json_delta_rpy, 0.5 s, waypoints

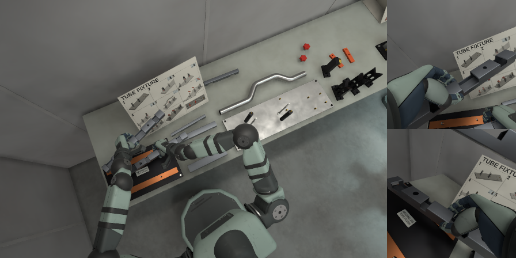R 536 31 141, -1 46 -89, 100 5 1, 24, tips 13 20 104, 17 57 106, 3 57 105, -10 56 102. L 601 77 304, 8 -44 -89, -98 -19 0, 25, tips 12 -20 105, 17 -57 105, 4 -57 105, -11 -56 102. Base. Camera 283 -21 1258, 22 -14 -97, -57 -82 -1

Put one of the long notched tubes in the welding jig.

{"right": {"position": {"x": -1.3, "y": 22.8, "z": 2.0}, "rotation": {"roll": -0.7, "pitch": 0.0, "yaw": 0.2}, "grip": 0.12, "thumb": {"thumb_x": 1.6, "thumb_y": 24.0, "thumb_z": -8.0}, "index": {"index_x": -0.2, "index_y": -14.9, "index_z": -4.4}, "middle": {"middle_x": 0.0, "middle_y": -7.1, "middle_z": -2.3}, "ring": {"ring_x": 0.4, "ring_y": -2.0, "ring_z": -0.3}}, "left": {"position": {"x": -0.7, "y": 27.2, "z": 0.0}, "rotation": {"roll": -1.0, "pitch": 0.0, "yaw": 0.1}, "grip": 0.12, "thumb": {"thumb_x": 1.1, "thumb_y": -23.5, "thumb_z": -7.2}, "index": {"index_x": -0.7, "index_y": 13.3, "index_z": -4.0}, "middle": {"middle_x": 0.3, "middle_y": 6.1, "middle_z": -2.1}, "ring": {"ring_x": 1.0, "ring_y": 5.2, "ring_z": -1.8}}, "base": {"forward": 4.6, "left": 78.4, "turn_left": 4.2}}
